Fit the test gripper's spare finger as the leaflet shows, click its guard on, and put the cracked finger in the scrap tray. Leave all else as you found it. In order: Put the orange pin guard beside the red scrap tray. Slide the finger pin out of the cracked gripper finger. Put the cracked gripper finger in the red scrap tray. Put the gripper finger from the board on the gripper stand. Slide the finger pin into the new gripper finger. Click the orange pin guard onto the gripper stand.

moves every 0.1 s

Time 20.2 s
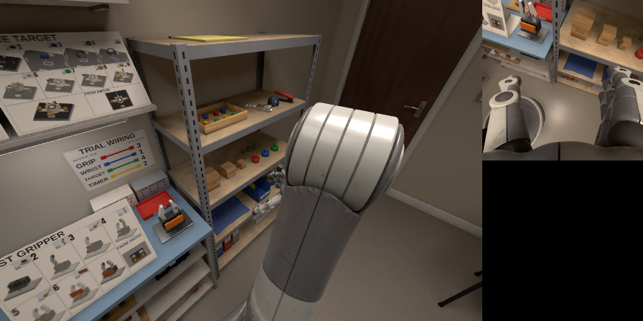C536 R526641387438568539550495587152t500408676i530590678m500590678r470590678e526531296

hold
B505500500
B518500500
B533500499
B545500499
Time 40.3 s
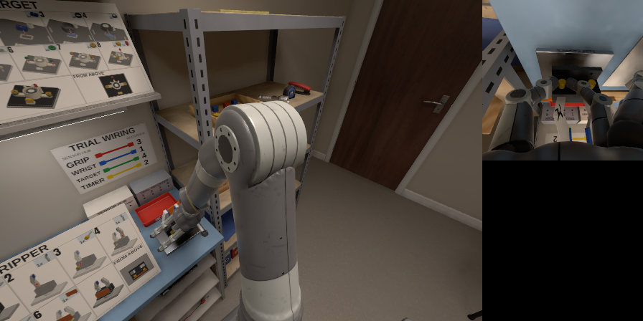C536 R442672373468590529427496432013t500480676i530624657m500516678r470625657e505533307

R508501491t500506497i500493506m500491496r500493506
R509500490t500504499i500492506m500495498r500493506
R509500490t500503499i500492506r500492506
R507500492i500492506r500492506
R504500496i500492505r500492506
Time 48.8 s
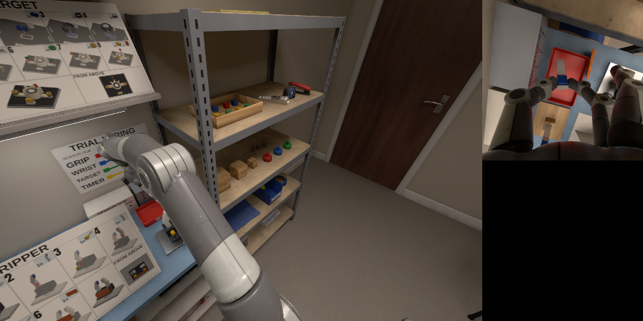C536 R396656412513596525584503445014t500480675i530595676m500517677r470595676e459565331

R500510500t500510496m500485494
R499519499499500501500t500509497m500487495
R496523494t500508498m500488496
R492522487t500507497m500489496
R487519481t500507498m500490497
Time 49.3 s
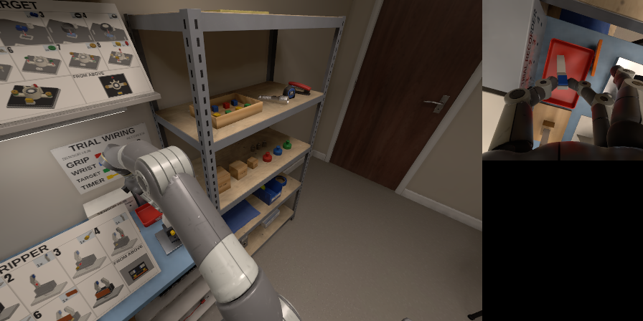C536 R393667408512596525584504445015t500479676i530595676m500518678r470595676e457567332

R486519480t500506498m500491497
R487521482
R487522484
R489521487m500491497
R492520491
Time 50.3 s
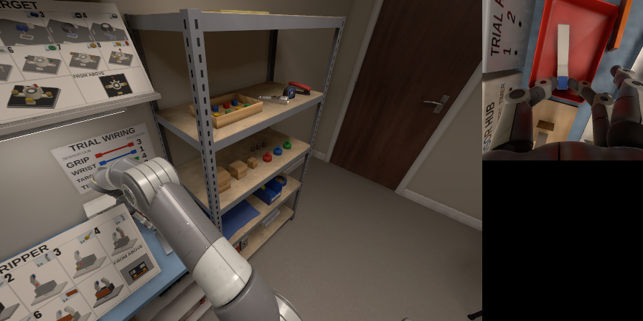C536 R385683398512596525584504445015t500479676i530595676m500518678r470595676e449574329

hold
Rt500504499m500494498
Rt500501500m500498500
Rt500499500m500501500
Rt500498500m500502500
Rt500497500m500503500
Rt500495500i500502499m500505500r500502499
Rt500495500i500514492m500505500r500514492
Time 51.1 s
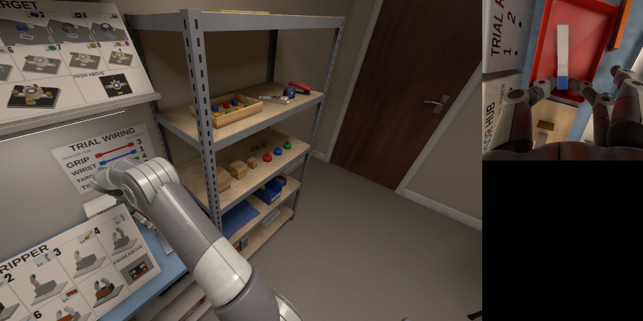C536 R385683398512596525584504445023t500476676i530595676m500522678r470595676e449573330

Ri500520489r500520489
Ri500518489r500518489
Ri500513491r500513491
Ri500511492r500511492
Rr500508494
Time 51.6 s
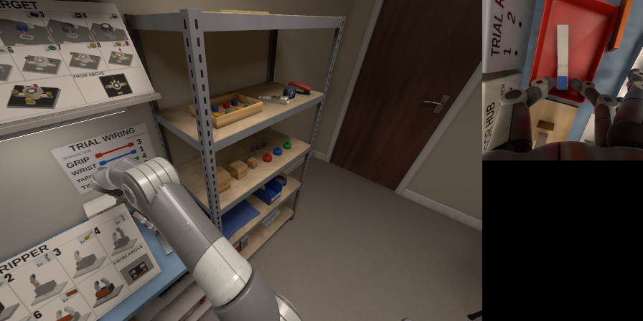C536 R385683398512596525584504445030t500472676i530620661m500525678r470620661e449573330

R500497500i500505496r500505496
R500489499e504496501
R497479496499501500500r500502498
R488468489496503501500
R478461482493505502500
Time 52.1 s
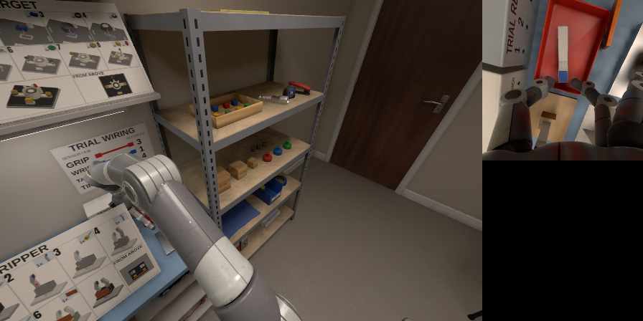C536 R382674396512597522583503444030t500472676i530624657m500525678r470623658e450571329

R468459476490508503500
R463463473487510503500
R462470472487510504500
R466478474488509504500
R474487480491507503500
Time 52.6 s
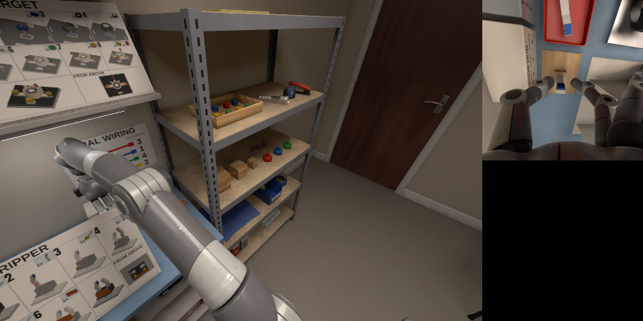C536 R364655382507600500572495431030t500472676i530624657m500525678r470623659e442582328

R482496486494504502500
R491500493497502501500
hold
hold
hold
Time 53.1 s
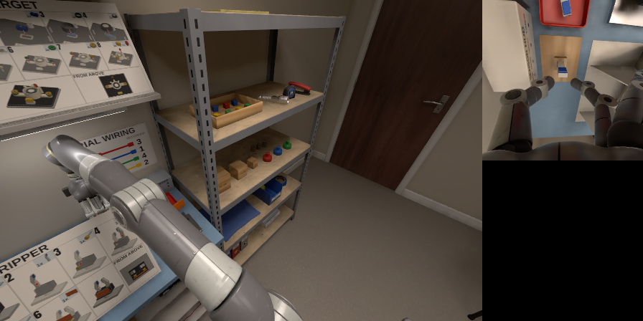C536 R359654378505600494569493428030t500472676i530624657m500525678r470623659e438589328

R500506500t500497500m500503500
R501513500
R502519500
R502522499
R502519499
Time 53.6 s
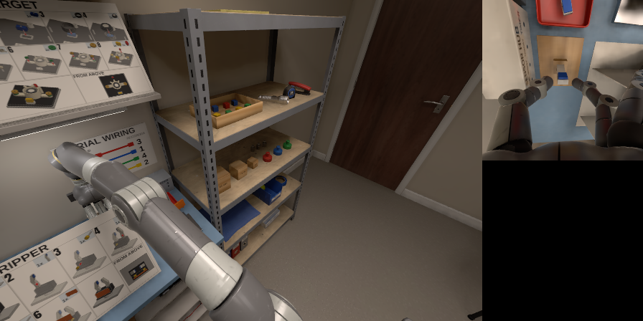C536 R359662378505600494569492428035t500470676i530624657m500528679r470623659e439588328

R501513500
hold
R500501500
hold
hold
R501499500t500505500m500495500r500502498
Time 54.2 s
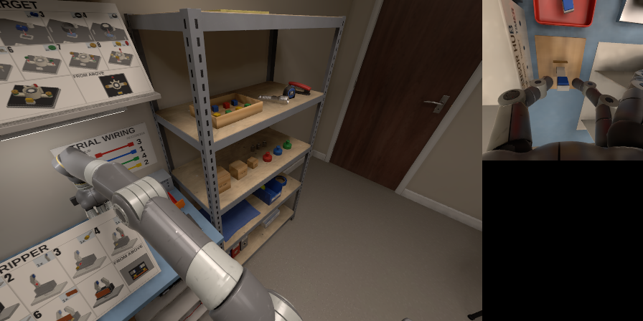C536 R360665377505600494569493428035t500469676i530624657m500528679r470623659e439587329

R501498500t500513500m500487500
Rm500487500
Rt500504499m500495498r500502498
Rt500507497i500497502m500489495r500499500
R500498500t500512495i500494505m500481492r500496503
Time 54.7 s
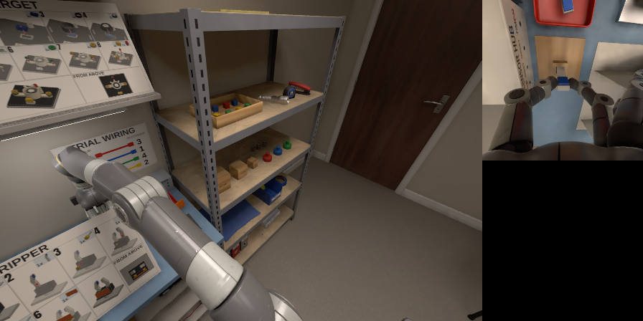C536 R360665377505600494569493428016t500479676i530623658m500518678r470620661e440587329

R500490500t500515494i500491507m500478491r500494505
R501481500i500493505r500495504
R502472500501498500500i500495503r500496503e504492500
R505468500500493500500i500499501m500480492r500496503e506490499
R516479503500477500500i500501499e513479500
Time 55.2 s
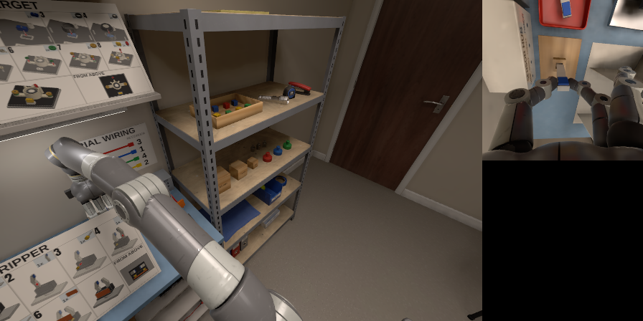C536 R361654378505600495572493431014t500480675i530606672m500517677r470611668e441584328

R527493504500460500500e523468502
R534500505500453500500e529464503
R537500506500451500500r500498501e532465503
R540499506500451499500e535467503
R544498507500451499500
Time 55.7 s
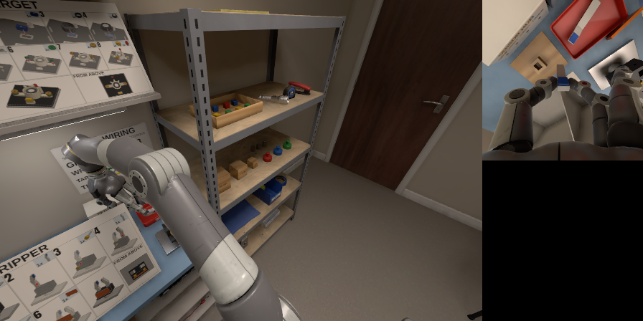C536 R379652381507600501599493511014t500480675i530603674m500517677r470607671e458565330

R547495509500451500500i500505497r500497502
R548492509500451500500
R546488508500453499500
R542486507499455499500e539479497
R539484506499456499500e538482496
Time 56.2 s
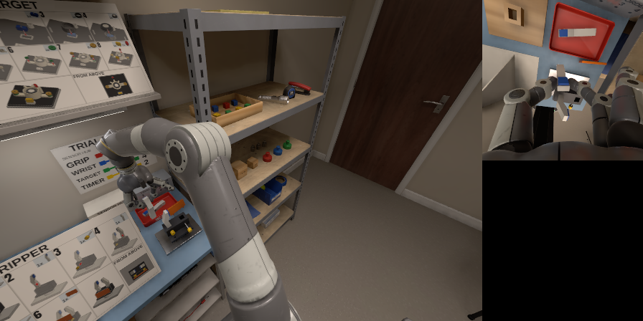C536 R407646386502600507543493590014t500480675i530607671m500517677r470605672e485547327

R538484505500458499500r500501499
R536485501500459500500
R534488497499459500500r500500499
R534491494499459499500r500497501
R533494491500460499500r500495502
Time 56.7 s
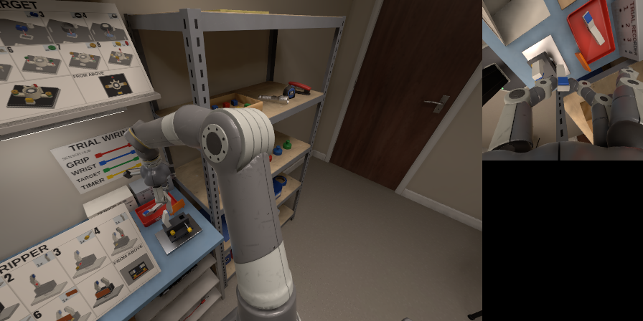C536 R424640385497600507472492596014t500480675i530608671m500517677r470604672e498539320

R531496488500462499500r500493503
R522502490499472499500r500493503e517494490
R512509495499485500500e510499499
R505508498499493500500e504500502
hold
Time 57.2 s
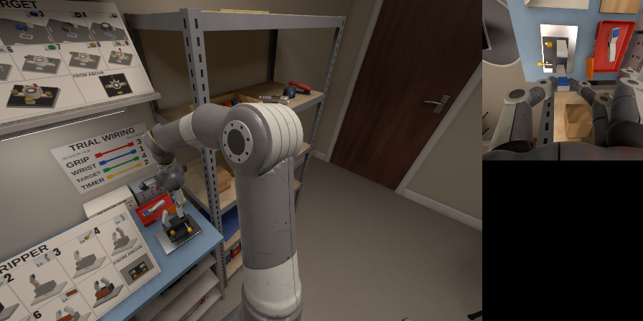C536 R434642381494600505433492574014t500480675i530608671m500517677r470596676e506536315

hold
R500500500500501499500
hold
hold
R500500501
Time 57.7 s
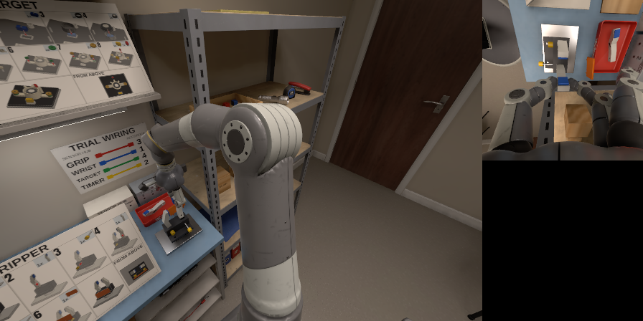C536 R434642380495600505433493574014t500480675i530608671m500517677r470595676e506536316

hold
hold
hold
R500502500502500500500
R501505500503500499500
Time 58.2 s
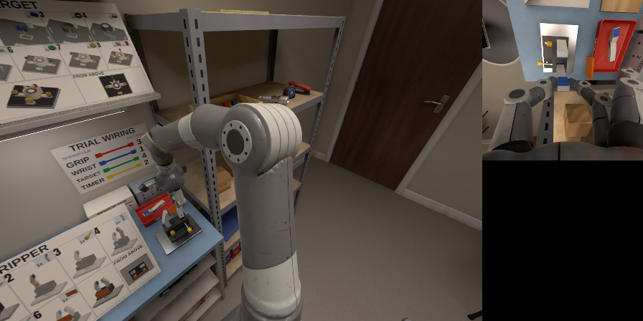C536 R434643381495600507433492574014t500480675i530608671m500517677r470595676e506536315

R501504500502500499500
hold
R500503500
R500507499
R500511500
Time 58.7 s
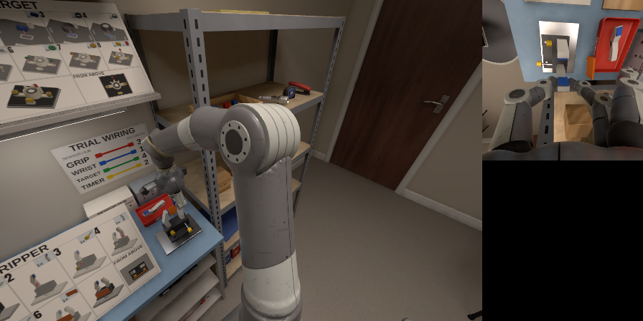C536 R434645381496600508433491574014t500480675i530608671m500517677r470595676e505536316

R500514500
R500516500
R500516500
R500512500
R500508500
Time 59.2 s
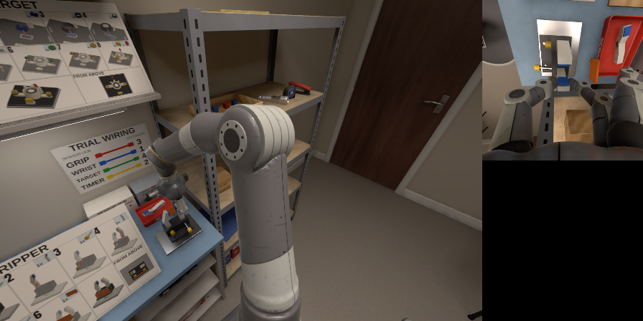C536 R434653381496600508433492574014t500480675i530608671m500517678r470595676e504538319

R500504500
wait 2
Rt500507498m500490497
Rt500500501m500499500
Rt500498500m500501500
Rt500497500m500502500
Rt500496499m500503499
Rt500493500i500505497m500507500r500508496
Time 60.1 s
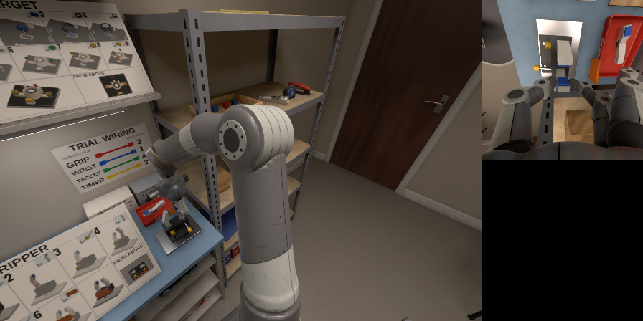C536 R434654381496600508433491574020t500477676i530608671m500520678r470595676e504538320

Ri500511492m500507500r500518490
Rr500520488
Ri500506495r500518488
Ri500505495r500512491
Ri500507494r500508494
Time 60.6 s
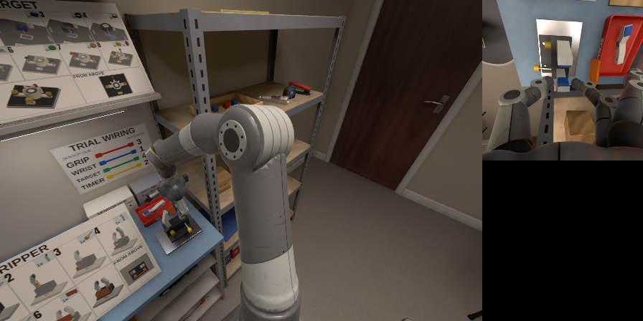C536 R434654381496600508433491574032t500471676i530617663m500527678r470620661e504538320

Ri500508494
R501495499r500502498
R501486499
R501474498501496499500r500501499
R502463496502489498500
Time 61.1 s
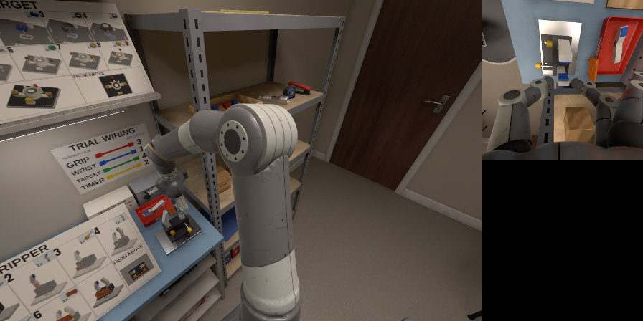C536 R435648380496600509431491572033t500471676i530623658m500527678r470621660e505536316

R503465492503479498500r500505496
R506480488505468497500
R509498484507462497500r500501498
R511512479508460498500
R512518477508461499500
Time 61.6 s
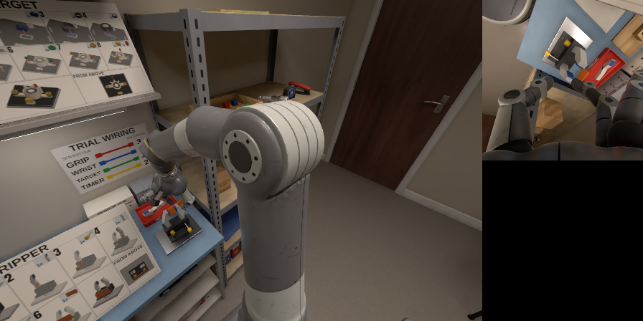C536 R438640373493598517402490519033t500471676i530623658m500527678r470624657e508530299

R512518479508465499500r500501500
R511517482507467499500r500500501
R510516483506469499500r500500501
R509516485506471500500
R508516487506472501500
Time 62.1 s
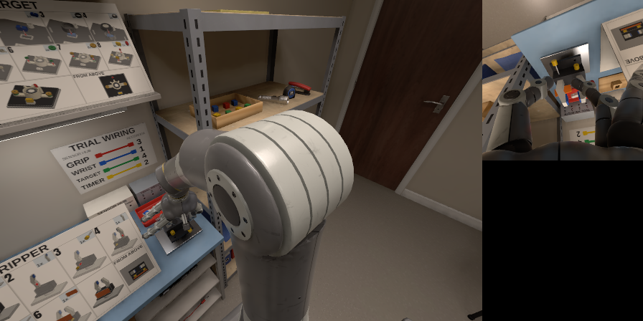C536 R444651362480595522413493452033t500471676i530623658m500527678r470624658e505528280

R506517490505473501500r500501499
R505517493504475502500
R504517495504476502500
R503514497504480502500
R502511498502485502500
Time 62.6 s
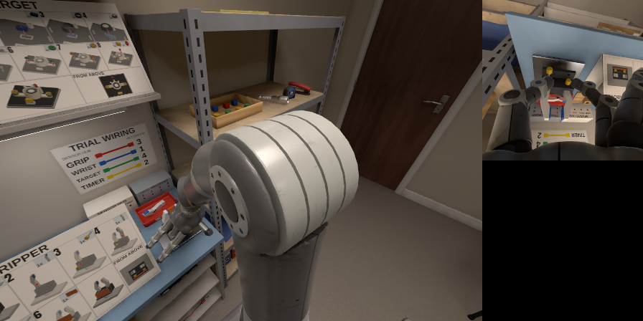C536 R446659359469593519440496420033t500471676i530623658m500527678r470623658e507528284

R501506499501492501500
hold
R500500499
hold
R500502500
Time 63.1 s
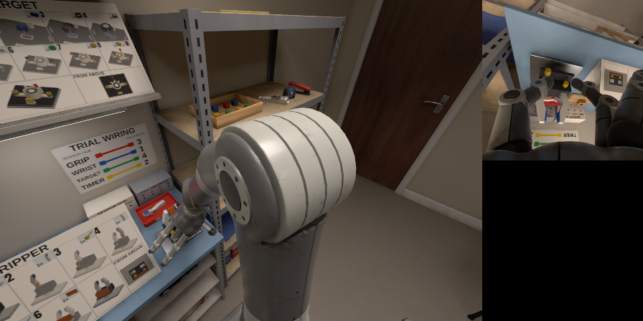C536 R446661359467593518445496416033t500471676i530623658m500527678r470623658e507528286

R500510500
R500519499
R501526499499500500500e501505528
R500527500
R496519503
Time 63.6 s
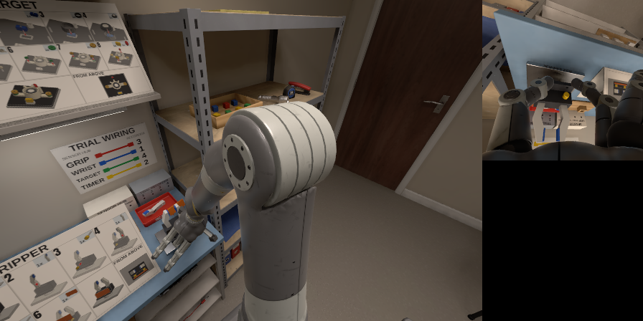C536 R446672359467593516445495416033t500471676i530623658m500527678r470623658e508531301

R494508507
R493501509
R491498509
R490498512
R491499510
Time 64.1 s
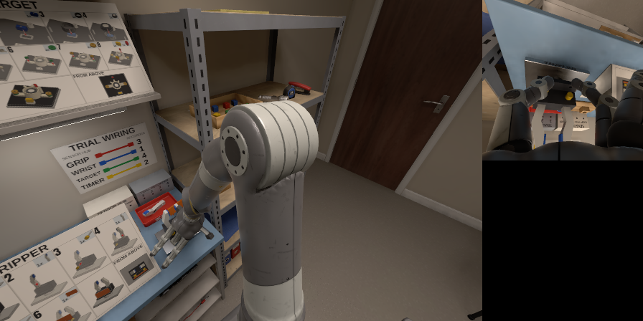C536 R442673363467593517445495416032t500471676i530623658m500527678r470623658e507532305

R492499509
R493498508
R496500504
hold
hold
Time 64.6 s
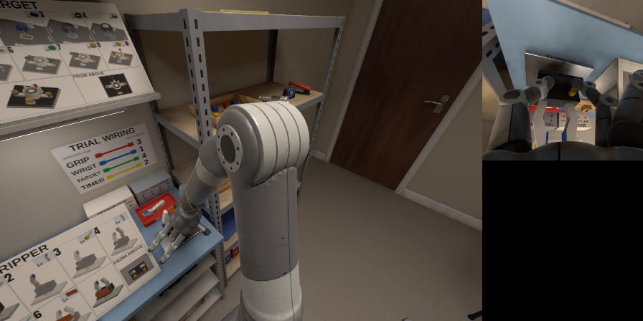C536 R439673366467593517445495417032t500471675i530623658m500527678r470623658e505533307

R504496495t500493500m500506500
R508490491t500483500m500514500
R510475496t500476500m500521500
R508461505t500474500m500525500
R502453515499500499500t500476500m500525500
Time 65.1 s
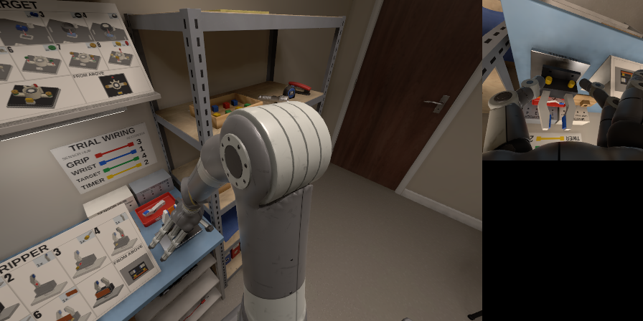C536 R443662365466593517445496416074t500450676i530623658m500547678r470623658e508530295

R495451522499501497500
R485456530497502495500
R477464536496503494500
R469479541497504493500
R463494541498503494500
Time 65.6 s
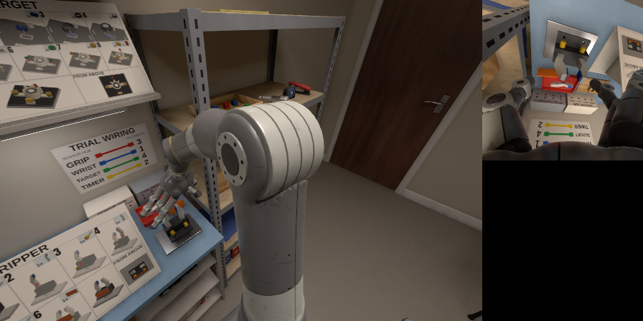C536 R434641382476596514441497419106t500435676i530623658m500564678r470623658e505531302

R463512538498502496500
R468527536499502498500
R480540532500502499500
R491547528500501499500
R498546525500501499500
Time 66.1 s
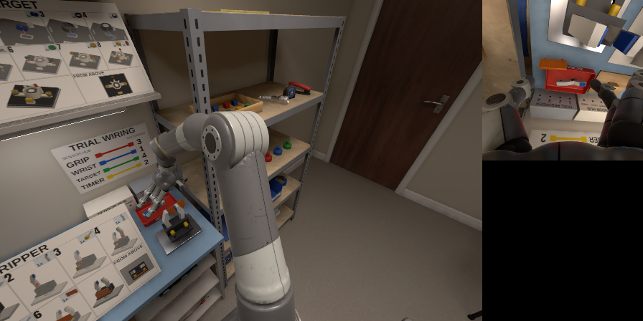C536 R420657401482598511439497421106t500434676i530623658m500564678r470623658e495545330

R500541522500501499500
R500530516
R500519509501500500500
R501508504
R501503501
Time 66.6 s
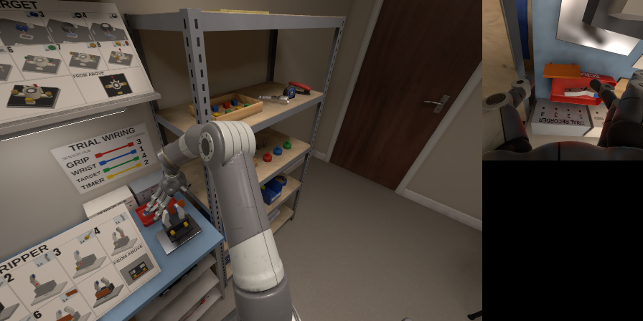C536 R420672408483598511438498422106t500434676i530623658m500564678r470623658e491554339

hold
hold
R499505501
R498511501500500499500
R497517502
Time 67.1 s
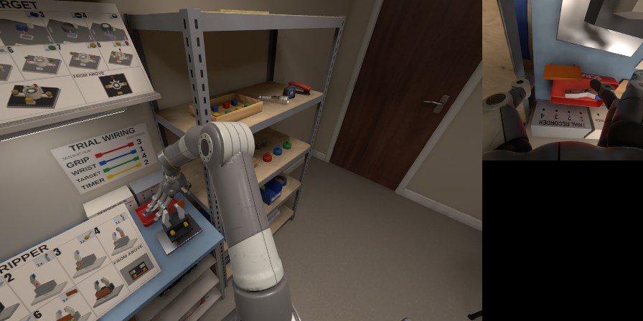C536 R420674409484598511438499422106t500434676i530623658m500564678r470623658e490555340

R496520502
R497517502
R498511501500500500500
R499505501
hold
